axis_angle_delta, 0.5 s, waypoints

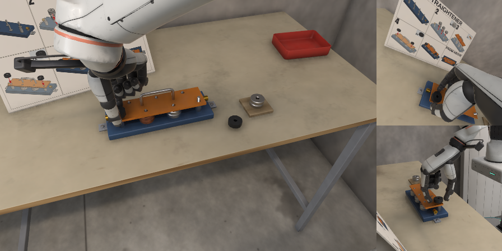R 641 341 72, -1 1 -100, 96 -27 -1, 23, tips 22 36 176, 22 98 178, 9 62 105, -14 57 94, -30 55 85. Camera 139 359 507, 65 -25 -72, -36 -93 0

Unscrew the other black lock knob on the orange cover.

position: 0.1 0.1 0.0; rotation: -0.01 0.00 -1.00 34.5; thumb: 0.0 0.0 0.0; index: 0.0 -0.1 0.0; middle: 0.0 0.1 0.0; ring: 0.0 0.1 -0.1; little: 0.0 0.0 0.0
